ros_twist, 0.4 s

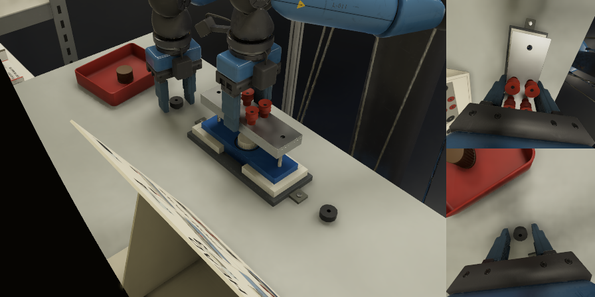R 442 -192 17, 0 0 -100, -98 22 0, 46. L 445 5 98, 0 0 -100, -100 4 0, 56. Base. Camera 920 455 608, -51 -54 -67, -73 68 1

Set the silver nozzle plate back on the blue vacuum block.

right_twist: {linear: {x: 0.000, y: 0.000, z: 0.000}, angular: {x: 0.00, y: 0.00, z: 0.00}}
right_gripper: {position: 0.046}
left_twist: {linear: {x: 0.001, y: 0.000, z: -0.009}, angular: {x: 0.00, y: 0.00, z: 0.00}}
left_gripper: {position: 0.046}
cmd_vel: {linear: {x: 0.000, y: 0.000}, angular: {z: 0.000}}
